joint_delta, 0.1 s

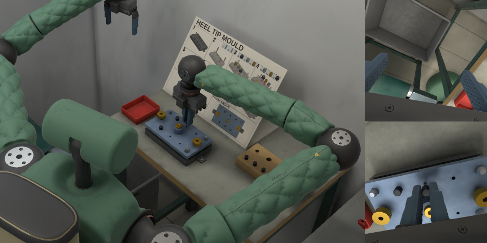R joints 104 28 -89 117 -76 91 -78, 607 34 80, 0 0 -100, -24 -97 0, 12. L joints 94 56 -67 90 92 -116 35, 797 453 189, 0 0 -100, 0 -100 0, 110. Torso joints 450. Camera -594 -631 1283, 65 37 -66, 54 -84 6

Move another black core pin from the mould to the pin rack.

R512515514502519517492488
